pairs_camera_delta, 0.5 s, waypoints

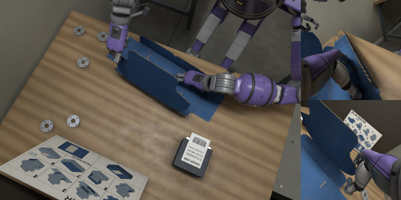R -107 -179 916, 1 29 96, -33 90 -27, 27, tips 16 18 107, 16 76 107, 6 44 75, -10 40 66. L 179 -69 1041, -2 28 96, 84 53 -14, 96, tips 15 12 122, 21 -104 125, 4 -107 125, -13 -107 122. Base. Camera 1792, -1 -29 -96

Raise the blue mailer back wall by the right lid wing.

R: position x=+3 y=-6 z=+3 rotation rx=-0.1 ry=-0.8 rz=-2.6 grip=-1 thumb thumb_x=+0 thumb_y=+0 thumb_z=+0 index index_x=+0 index_y=-1 index_z=+0 middle middle_x=+0 middle_y=+0 middle_z=-1 ring ring_x=+0 ring_y=+0 ring_z=+0 | L: position x=+0 y=+3 z=+12 rotation rx=+0.4 ry=+0.5 rz=-0.2 grip=-8 thumb thumb_x=+0 thumb_y=-4 thumb_z=+1 index index_x=+0 index_y=-1 index_z=+0 middle middle_x=-1 middle_y=+0 middle_z=+1 ring ring_x=+0 ring_y=+1 ring_z=+0 | base forward=+0 left=+0 turn_left=+0.0
